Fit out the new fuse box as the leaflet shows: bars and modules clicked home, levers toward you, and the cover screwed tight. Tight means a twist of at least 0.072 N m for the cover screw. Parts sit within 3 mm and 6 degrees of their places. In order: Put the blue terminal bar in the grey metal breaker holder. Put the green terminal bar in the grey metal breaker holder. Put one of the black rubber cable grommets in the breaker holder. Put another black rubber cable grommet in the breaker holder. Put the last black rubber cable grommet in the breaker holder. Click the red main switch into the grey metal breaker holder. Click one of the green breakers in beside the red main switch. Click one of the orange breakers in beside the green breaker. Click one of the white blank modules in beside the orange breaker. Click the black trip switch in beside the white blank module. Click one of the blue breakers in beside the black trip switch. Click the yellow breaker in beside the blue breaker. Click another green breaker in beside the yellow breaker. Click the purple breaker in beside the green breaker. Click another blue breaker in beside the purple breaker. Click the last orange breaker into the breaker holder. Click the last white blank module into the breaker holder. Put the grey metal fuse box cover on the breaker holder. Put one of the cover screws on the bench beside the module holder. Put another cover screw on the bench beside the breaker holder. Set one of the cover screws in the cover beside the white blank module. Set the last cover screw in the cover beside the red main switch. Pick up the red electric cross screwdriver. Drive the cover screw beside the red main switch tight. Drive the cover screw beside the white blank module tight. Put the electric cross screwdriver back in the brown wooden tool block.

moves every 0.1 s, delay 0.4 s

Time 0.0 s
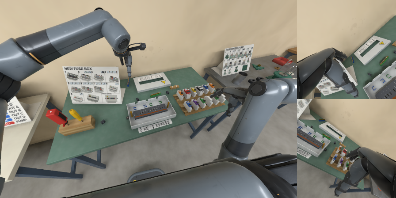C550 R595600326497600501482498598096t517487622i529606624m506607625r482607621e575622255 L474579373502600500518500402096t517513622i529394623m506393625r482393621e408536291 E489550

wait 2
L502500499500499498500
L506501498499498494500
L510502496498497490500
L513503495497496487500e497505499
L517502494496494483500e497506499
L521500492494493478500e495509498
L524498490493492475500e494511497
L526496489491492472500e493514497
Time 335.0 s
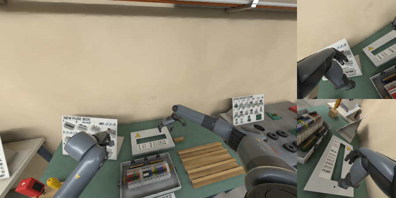C535 R536663380498600498401498513064t517506623i527586625m506587625r484587621e593585304 L448630325508600502528499404065t517494623i527413625m506413625r484413621e412622230 E486534

R507503505500518500500 L523518513
R508504505500517500500 L517519517501499500500
R508504506500518500500 L508521521501499499500
R507504506500518500500 L501521524
R507504506501518500500 L496521525
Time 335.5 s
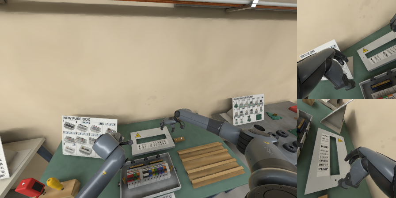C534 R541665383497600499411498545064t517506623i527586625m506587625r484587621e598584300 L463639331510600502533499405065t517494623i527413625m506413625r484413621e421625236 E486534

R507505506500518500500 L496521526e501496515
R507505506500518501500 L496521526500500500500e501495516
R507506506500517502500 L496520526
R508507506499517502500 L495520526
R509507506499518502500 L495521526
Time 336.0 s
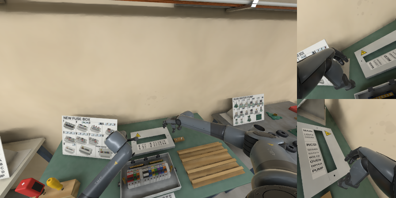C534 R545667386497600499430499572064t517506623i527586625m506587625r484587621e601584298 L464651344510599502533499406065t517494623i527413625m506413625r484413621e424624243 E486534

R509507506499519502500e498511495 L495521527
R508507505499518502500e496512495 L495521527
R508507506499517502500 L496521525e505491518
R508507505499517502500 L496521522e503491518
R507507505499517501500 L496520517e503493514
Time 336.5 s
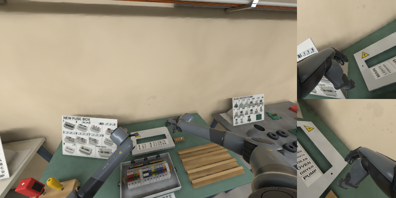C535 R549670389493600499458498591064t517506623i527586625m506587625r484587621e600590295 L462662358510599502533498406065t517494623i527413625m506413625r484413621e427621252 E486534

R507508505499515501500 L497518512e505495510
R504510503500510501500 L498516508e502495508
R502513501 L497515507e498493509
R500513500500501500500 L497514507e500494509
R499509500 L498514506e504496507
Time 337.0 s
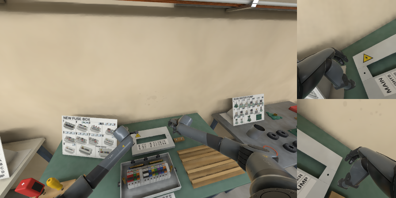C535 R553674392490599499488499599064t517506623i527586625m506587625r484587621e596597292 L460673369510599502533498406065t517494623i527413625m506413625r484413621e430617261 E486534

R500505500 L499511504
L499506503
L500502501
L500501500
hold
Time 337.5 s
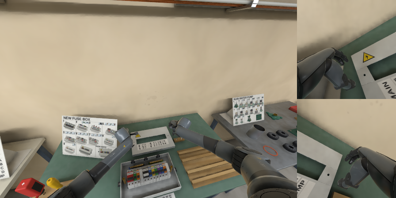C535 R554680392489599500491499600064t517506623i527586625m506587625r484587621e594600292 L459681372510599502533498406065t517494623i527413625m506413625r484413621e431614265 E486534

hold
R500504500 L501504500
R499508500 L501508500
R499511500 L501510499
R499511500 L500511499
